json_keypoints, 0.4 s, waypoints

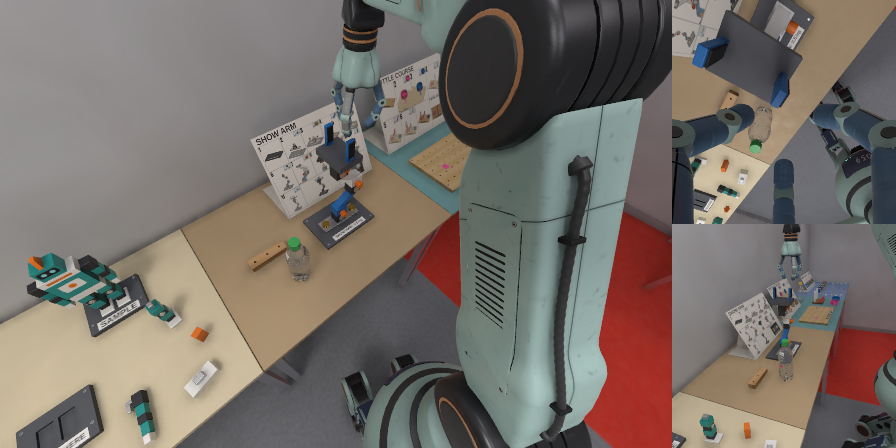R 529 -8 435, -1 3 -100, -92 -39 0, 54, tips 0 -35 147, 30 17 147, -31 17 146. Base. Camera 42 188 780, 55 -18 -82, -30 -95 0
{"arm": {"points": [530.4, -10.6, 554.5, 562.7, 6.7, 434.4, 494.7, -21.8, 434.7], "thumb": [0.0, -34.8, 146.8], "index": [30.0, 17.2, 146.6], "middle": [-30.6, 17.4, 146.4]}, "base": [0.0, 0.0, 0.000]}

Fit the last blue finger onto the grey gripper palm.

{"arm": {"points": [531.5, -10.5, 528.8, 565.5, 2.6, 408.7, 496.9, -24.6, 408.9], "index": [30.0, 17.3, 146.6], "middle": [-30.7, 17.5, 146.3]}, "base": [0.0, -0.1, 0.000]}
